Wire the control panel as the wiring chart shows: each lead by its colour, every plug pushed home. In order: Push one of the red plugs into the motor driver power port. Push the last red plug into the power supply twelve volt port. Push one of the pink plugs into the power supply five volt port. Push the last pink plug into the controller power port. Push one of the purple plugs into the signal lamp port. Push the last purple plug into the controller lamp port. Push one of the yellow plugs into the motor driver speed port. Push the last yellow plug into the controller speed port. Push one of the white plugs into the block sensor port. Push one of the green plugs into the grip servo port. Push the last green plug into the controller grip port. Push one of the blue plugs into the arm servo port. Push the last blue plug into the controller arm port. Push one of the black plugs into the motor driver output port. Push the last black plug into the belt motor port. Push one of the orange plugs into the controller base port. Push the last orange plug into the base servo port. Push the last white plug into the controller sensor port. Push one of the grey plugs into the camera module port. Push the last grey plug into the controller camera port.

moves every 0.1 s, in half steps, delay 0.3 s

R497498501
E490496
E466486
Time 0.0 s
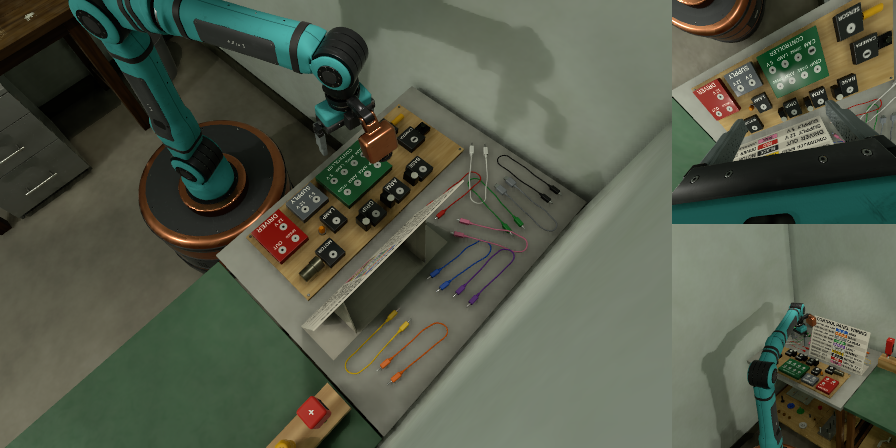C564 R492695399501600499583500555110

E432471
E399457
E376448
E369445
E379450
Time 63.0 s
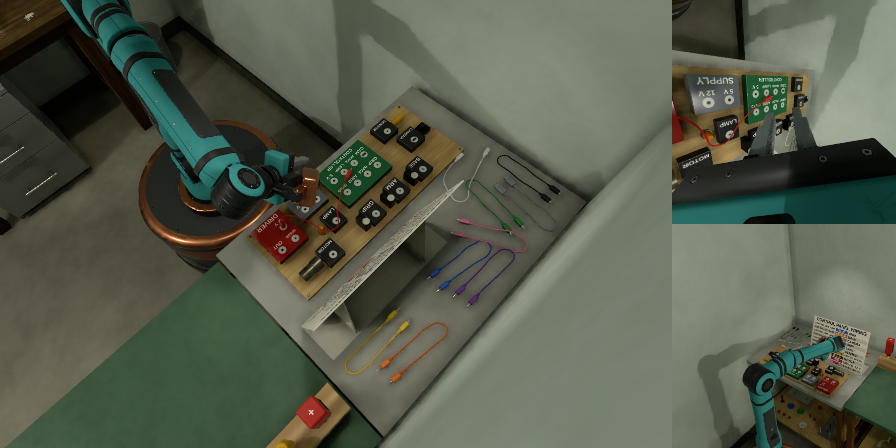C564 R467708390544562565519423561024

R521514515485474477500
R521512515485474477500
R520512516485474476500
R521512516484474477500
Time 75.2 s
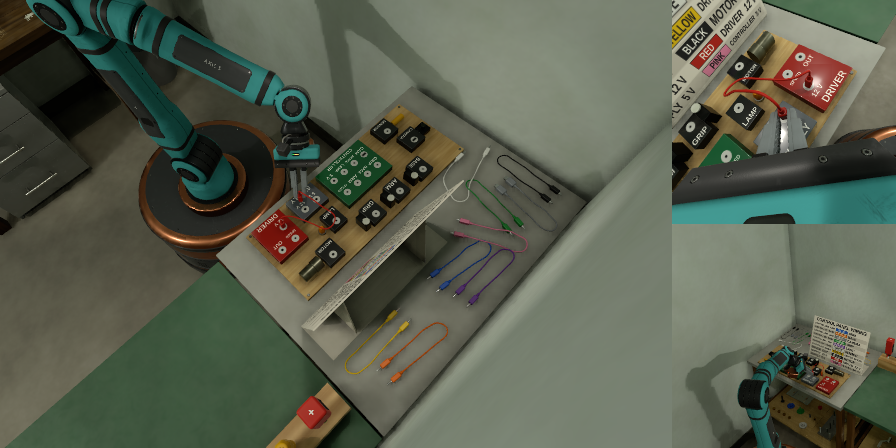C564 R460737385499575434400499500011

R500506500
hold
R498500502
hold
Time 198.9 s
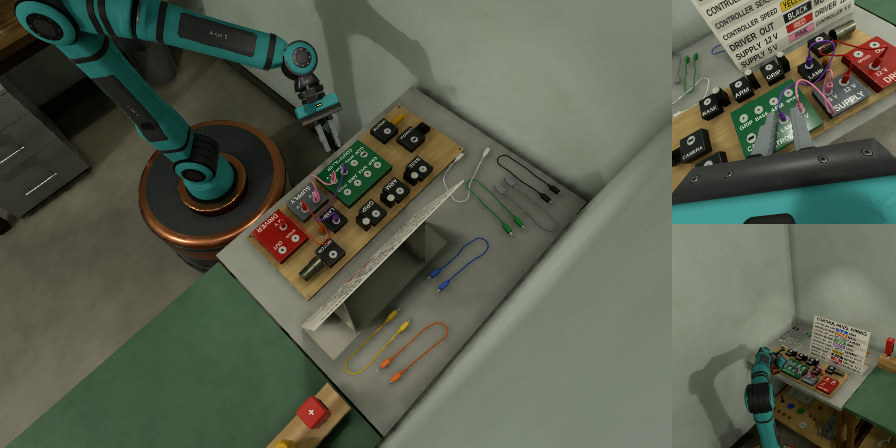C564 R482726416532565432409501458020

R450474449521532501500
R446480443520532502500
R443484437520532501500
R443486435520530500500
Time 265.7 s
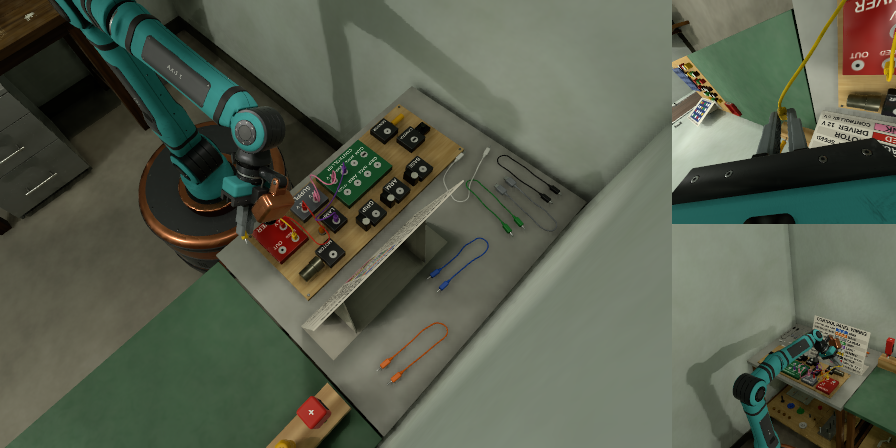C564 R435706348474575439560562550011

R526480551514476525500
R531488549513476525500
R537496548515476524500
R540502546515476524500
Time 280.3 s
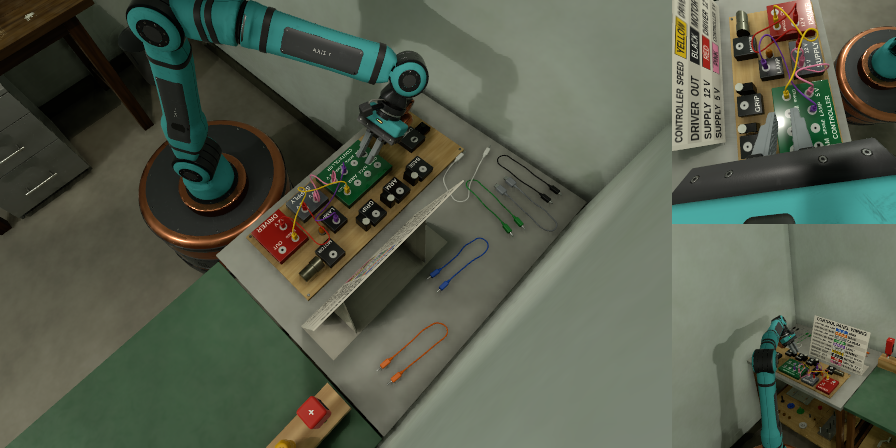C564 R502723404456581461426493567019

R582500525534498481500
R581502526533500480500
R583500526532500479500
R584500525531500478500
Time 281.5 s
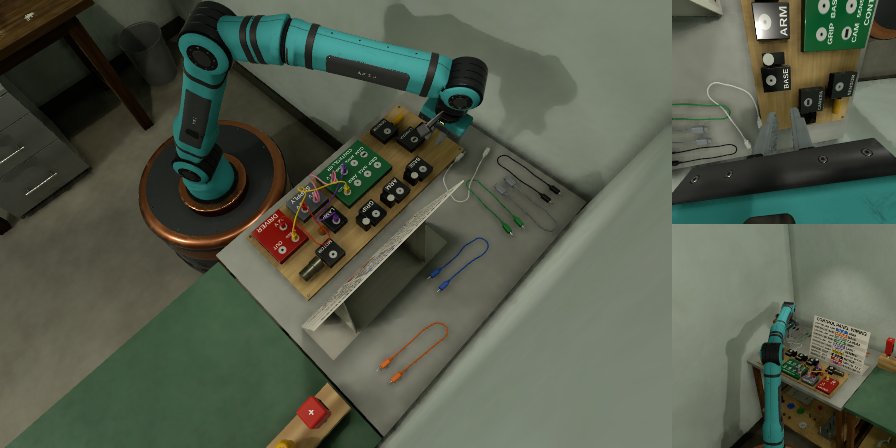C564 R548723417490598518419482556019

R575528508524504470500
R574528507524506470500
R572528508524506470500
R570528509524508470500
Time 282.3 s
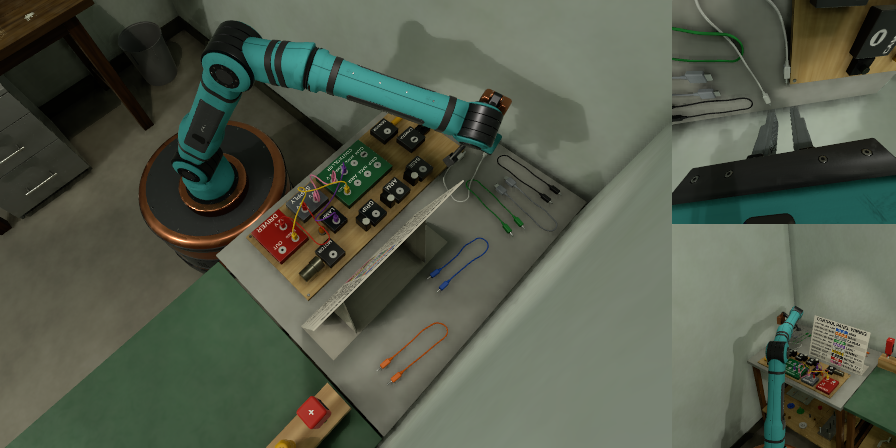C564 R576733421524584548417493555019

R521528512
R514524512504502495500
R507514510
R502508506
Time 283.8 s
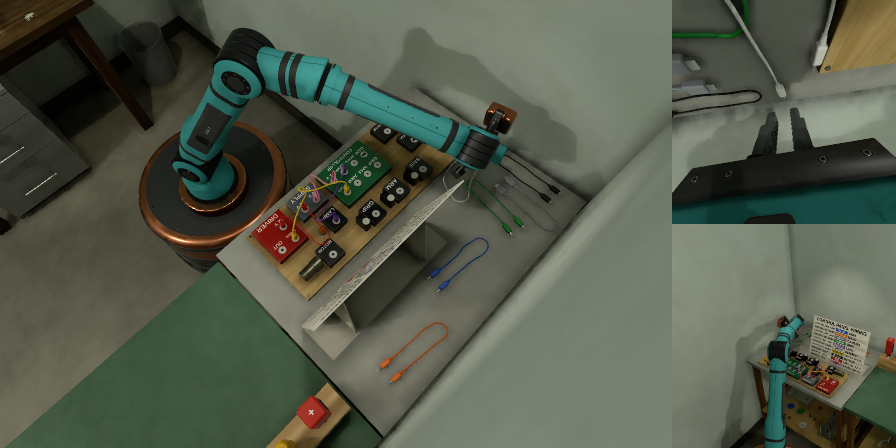C564 R588744425539573556419499558019

R508536512500494500500
R504530509
R500522507
R499514506
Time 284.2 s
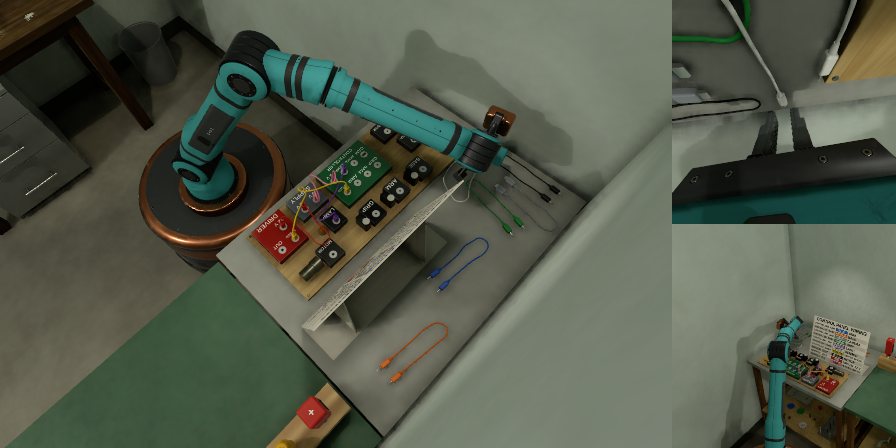C564 R589750427537574556417500555019

R499506503
hold
R498498501
R497498499500500500481
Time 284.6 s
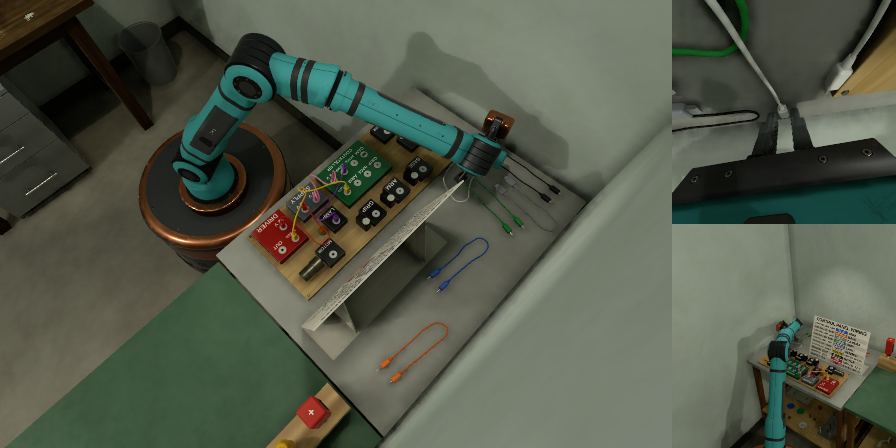C564 R590754429536574557416500554019

hold
hold
R498496501
hold
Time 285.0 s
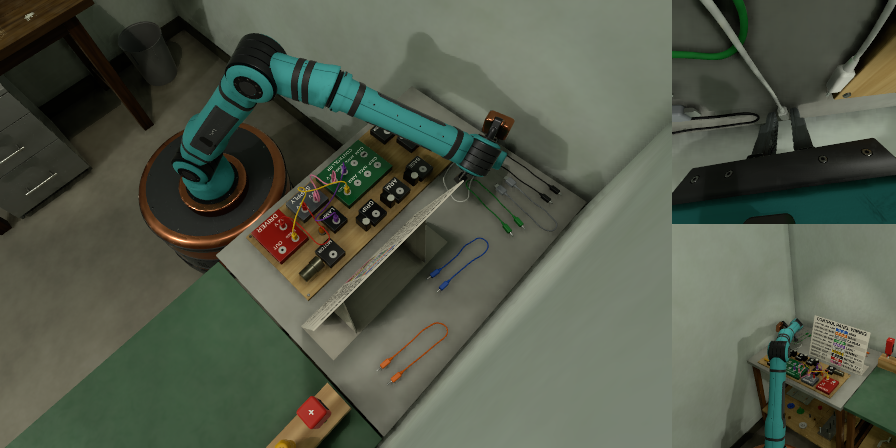C564 R590755429536574557416500554019

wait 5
R497496499
hold
hold
R497492499
R496486498
R495478496
R494472494
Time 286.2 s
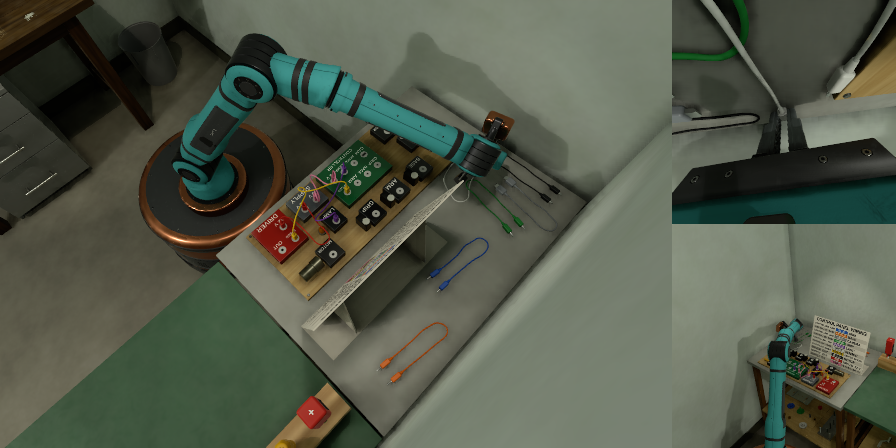C564 R590755429536574557416500554011

R493464493
R491456489
R490448488
R490442485498500501500
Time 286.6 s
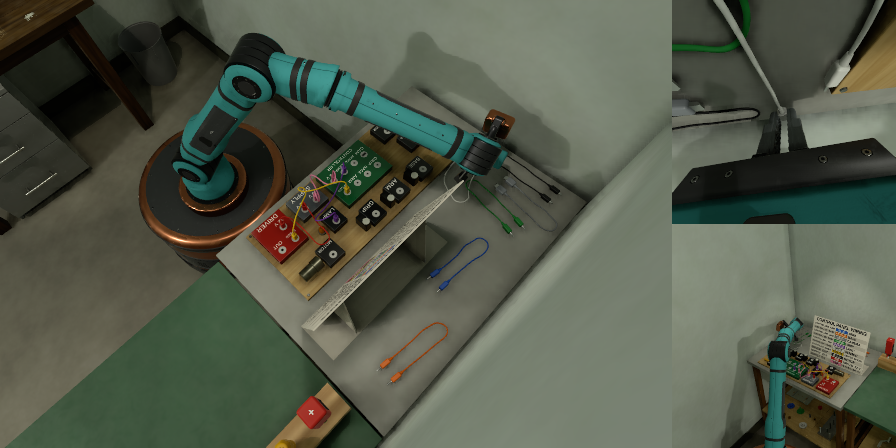C564 R590753428536574557416500554011

R489438483498502501500
R490436480498502501500
R489430479497502499500
R490428478498502501500
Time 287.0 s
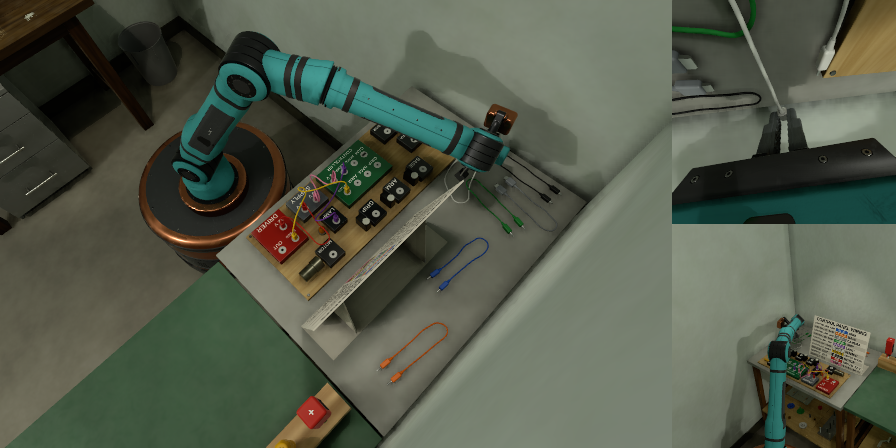C564 R589745426536574557416500554011

R490426478498504501500
R491426479498504501500
R492428481
R492430484498502501500
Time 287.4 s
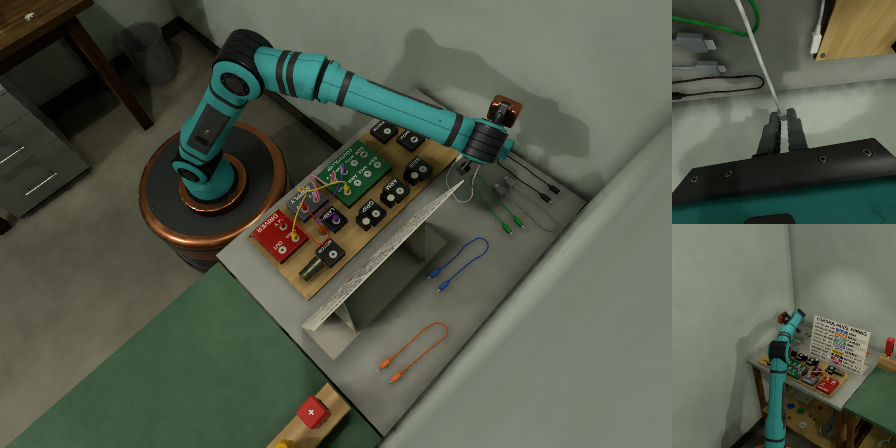C564 R587733422537575555417500555011

R494434487498502501500
R492436491498502501500
R493436497
R494436499498500501500
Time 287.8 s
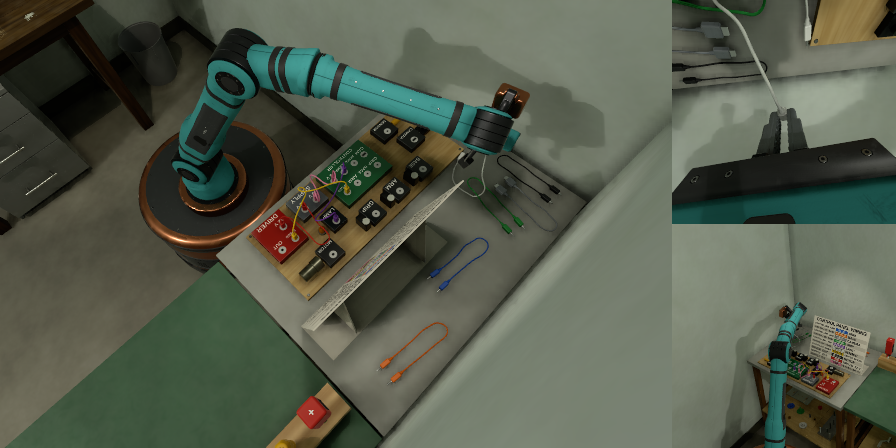C564 R586720418537576554418500557011

R496438501
R496440501498500501500
R496440501
R494438502498500501500
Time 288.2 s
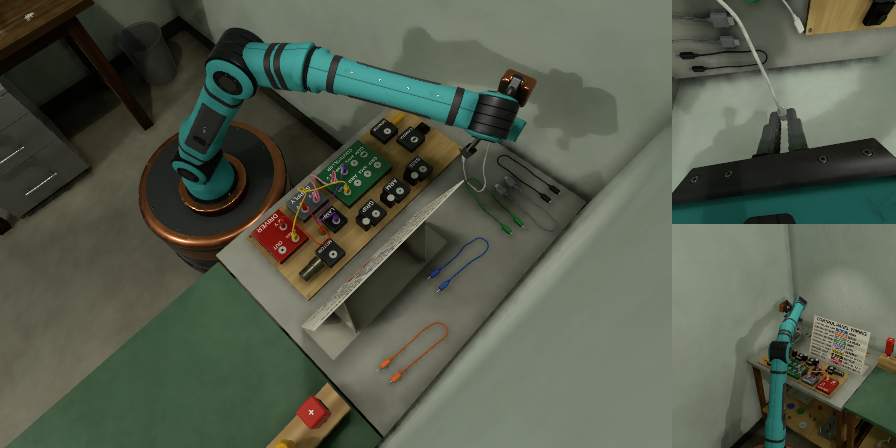C564 R585709417537576553418500557011

R494438502
R494440502
R493442500498500501500
R493442500
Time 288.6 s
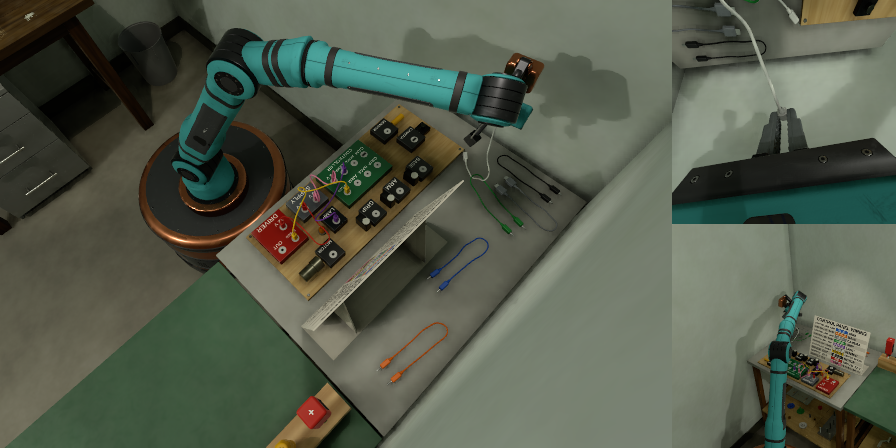C564 R585699417536577552418500557011

R491442501
R491444501497500500500
R488446504
R487448506498500501500
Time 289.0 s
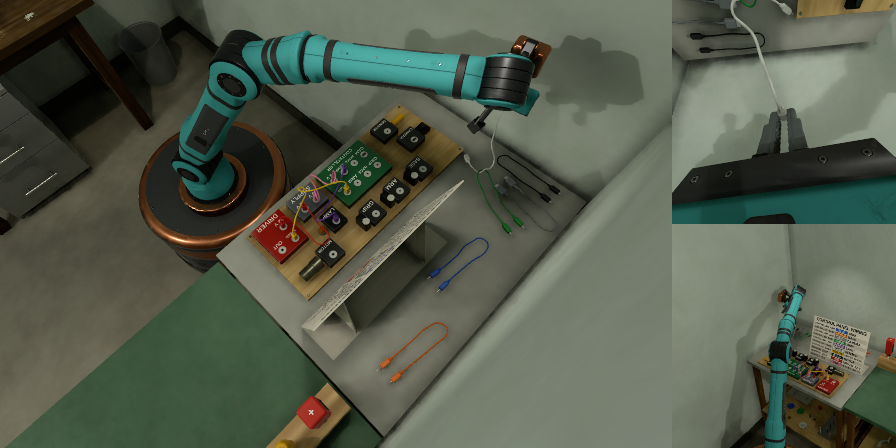C564 R584688417536578551418500557011

R486448508498500501500
R485450506
R485452506498500501500
R485454506498500501500
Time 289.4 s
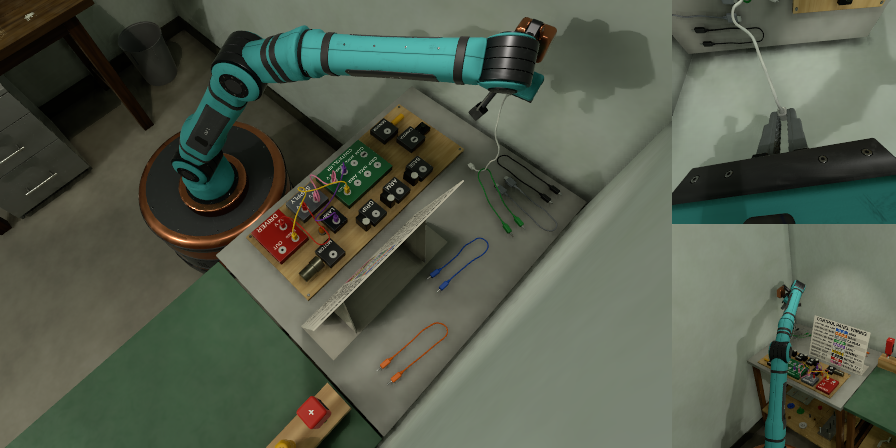C564 R583679417535579550418500557011

R487460506
R489466505498500501500
R492474503
R494482502
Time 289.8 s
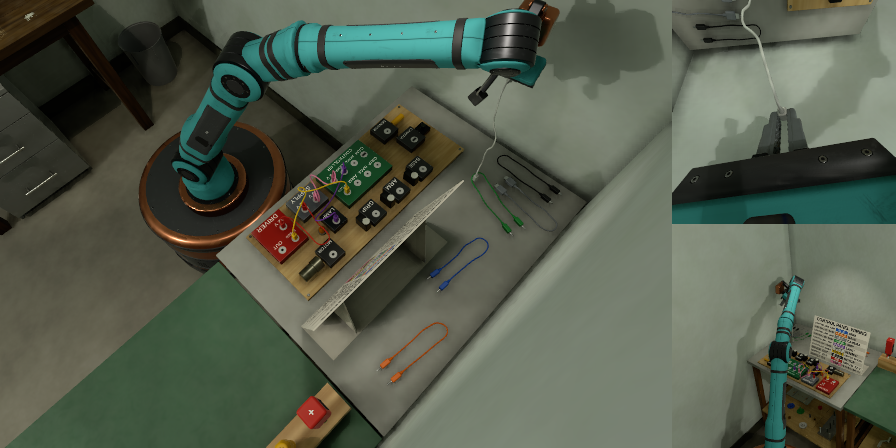C564 R581671418535580549418500558011

hold
hold
hold
R497496502
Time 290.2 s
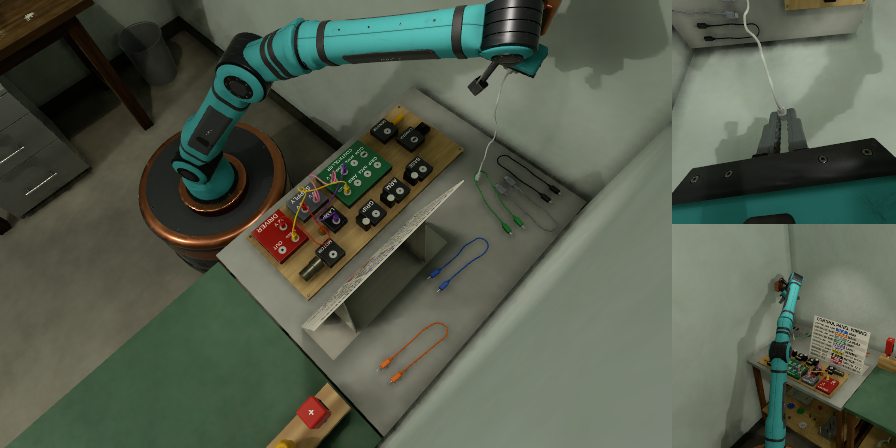C564 R579666419534580549418500558011

hold
hold
hold
R499496496500502500500
R506496491502506499500
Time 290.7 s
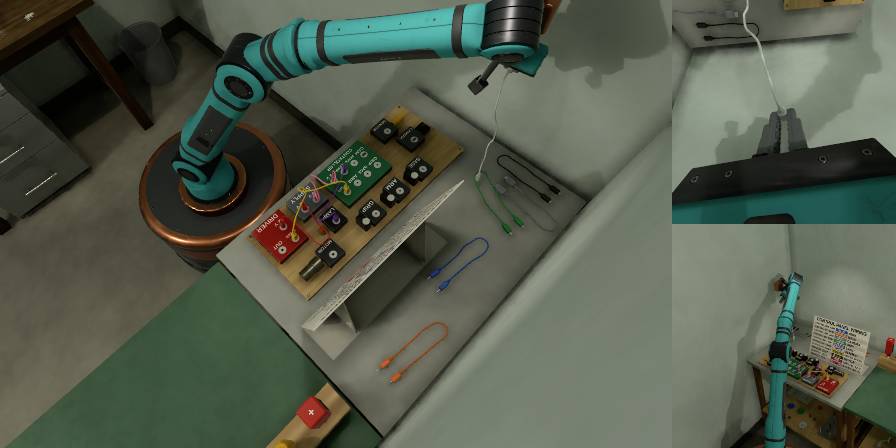C564 R579666419534580549418500558011

R514496482500514497500
R521498475502520496500
R524496472502524496500
R526496468503526495500
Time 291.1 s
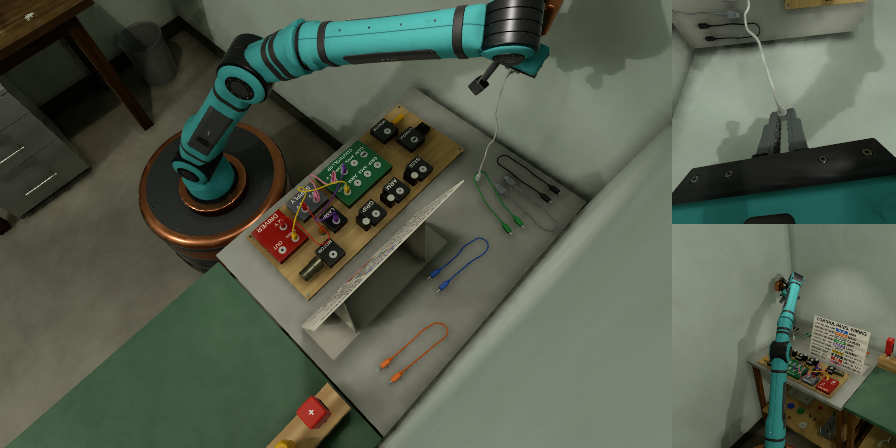C564 R580666418535580548420500559011

R527496468503526495500
R529496467504528496500
R528496465503526497500
R525496469503524497500
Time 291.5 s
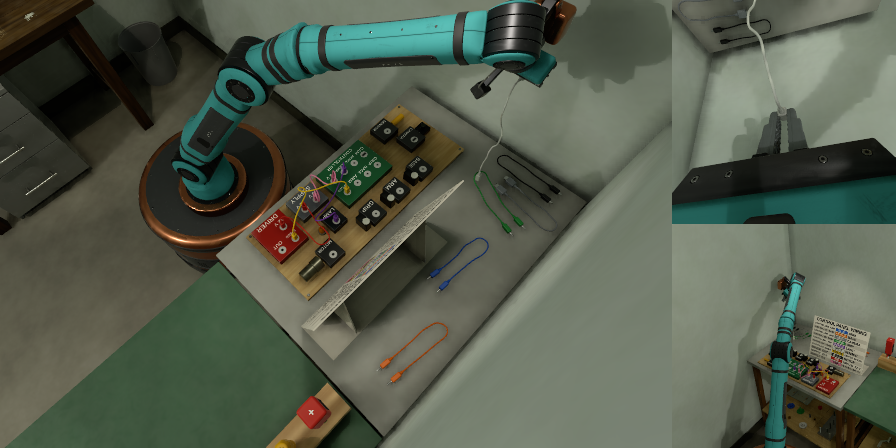C564 R585666413544578544429500571011

R519496477501520496500
R512496484501514496500
hold
hold
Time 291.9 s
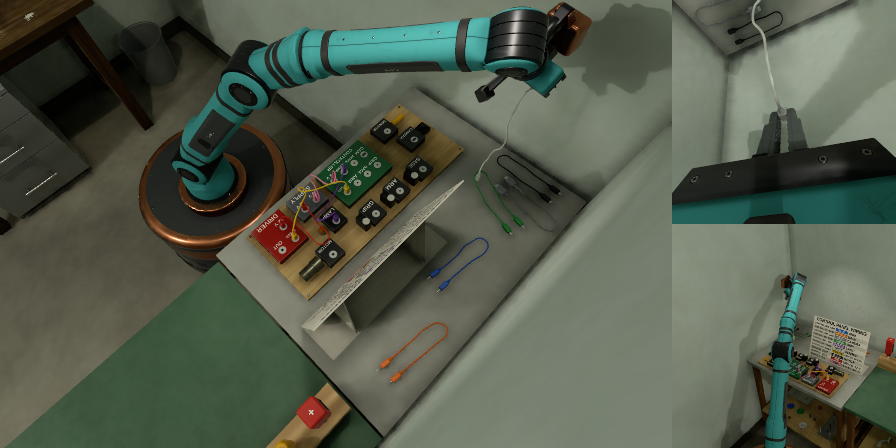C564 R590666407551577539440500580011

hold
R497496501
hold
hold
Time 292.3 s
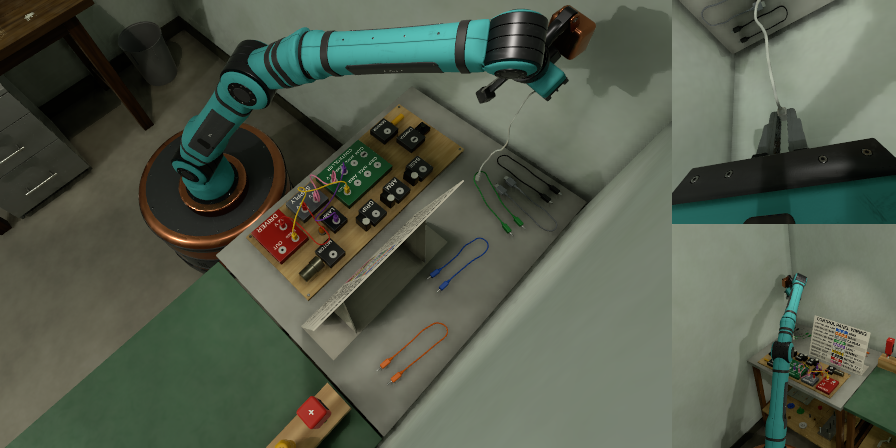C564 R592666405555576536445500584011

hold
R495500504499500502500
R493504507499498502500
R488514514499494502500
R486520522499490502500
R483526525499488504500
R482526529498488506500
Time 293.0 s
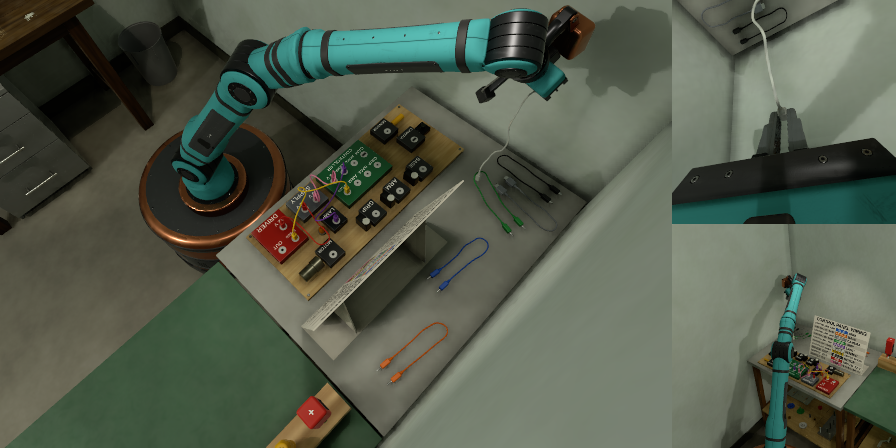C564 R592667406554576536445500583011

R479526529496488505500
R473526535496488505500
R470522538498486503500
R467520540497486503500
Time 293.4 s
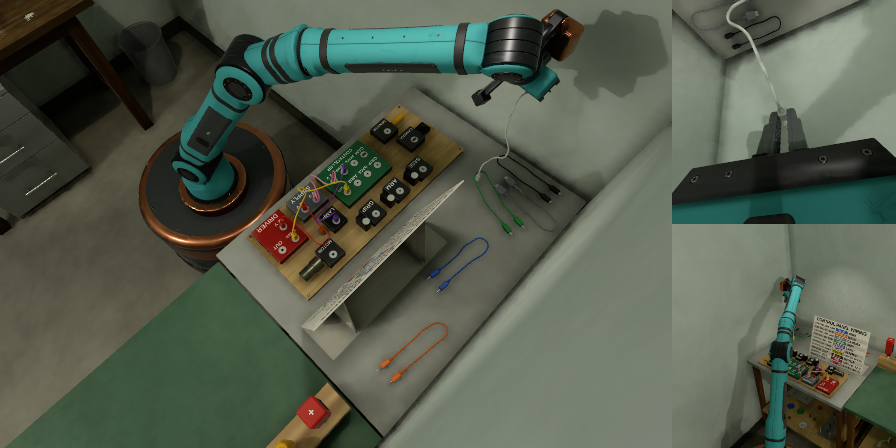C564 R590672410549578539439499579011

R466520539496484505500
R465520539496484504500
R466520539496484504500
R466522540496486504500
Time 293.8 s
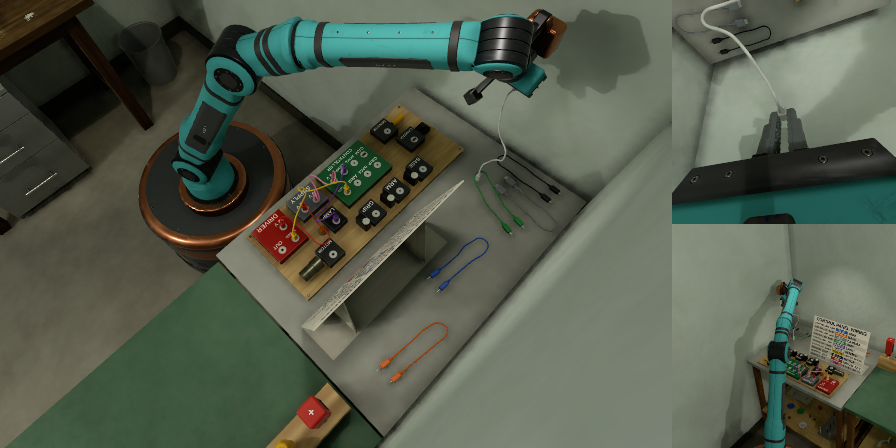C564 R585677417544580541432500574011

R465522542496486504500
R463518539496486504500
R462518539495484504500
R463518536495486504500
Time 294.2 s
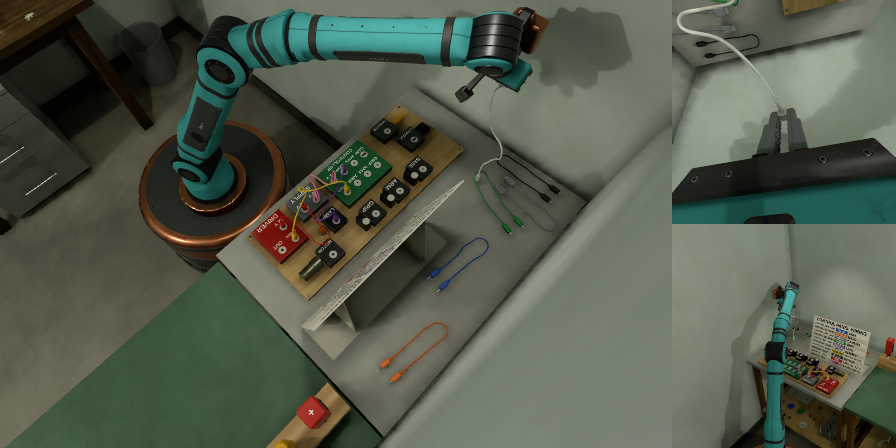C564 R579681424538582543426500567011

R462518538495486504500
R462518536495486504500
R464516536497486502500
R467516533497488502500
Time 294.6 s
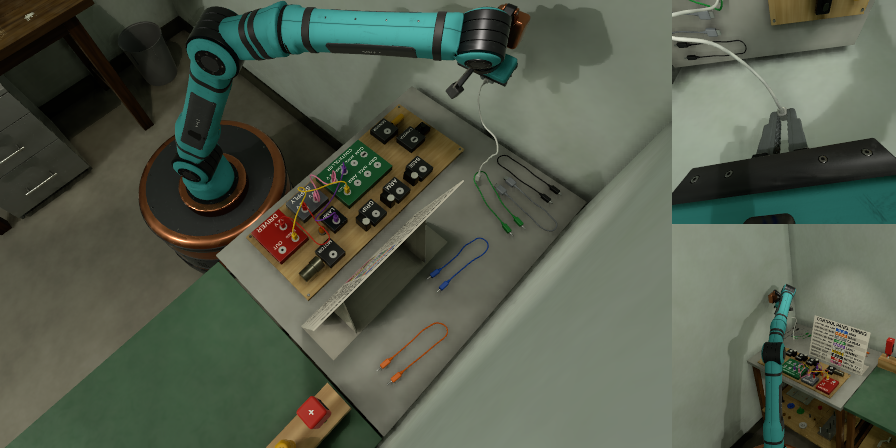C564 R574685430533584544420500560011

R473512528497490502500
R480508520497492502500
hold
hold
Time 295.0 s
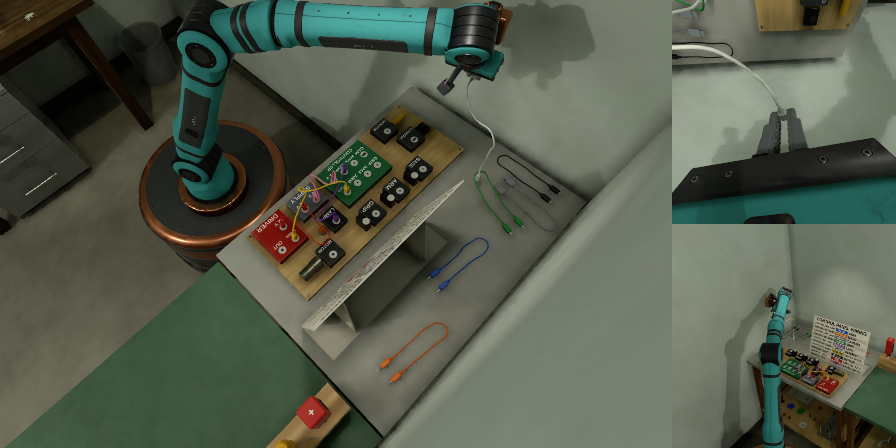C564 R567689437527586544415500553011

hold
hold
hold
R501492495502504499500
R509486488503508498500
